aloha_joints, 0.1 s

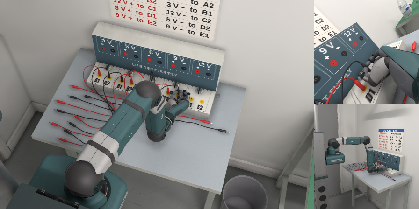R joints 12 79 97 -85 87, 689 -96 73, 90 43 -5, 43 -90 3, 0, tips 18 36 106, 19 57 108, 7 45 62. Torso joints 706. Base. Camera -316 -374 1517, 52 20 -83, 36 -93 0
[0.206, 1.377, 1.697, -1.480, 1.516, 0.00, 0.018, 0.036, 0.106, 0.019, 0.057, 0.108, 0.007, 0.045, 0.062, 0.706, 0.000, 0.000, 0.000]

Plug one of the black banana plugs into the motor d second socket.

[0.207, 1.381, 1.698, -1.485, 1.516, 0.00, 0.018, 0.042, 0.104, 0.020, 0.049, 0.103, 0.007, 0.045, 0.063, 0.706, 0.000, 0.000, 0.000]
